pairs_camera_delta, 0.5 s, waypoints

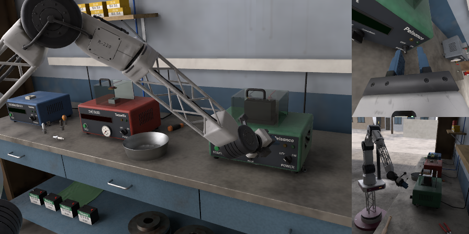R 336 97 1102, 75 9 66, 53 -67 -51, 32. Camera 1466, -7 -95 -32

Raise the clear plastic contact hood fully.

position x=-56 y=-141 z=+5 rotation rx=-18.1 ry=-14.7 rz=-20.7
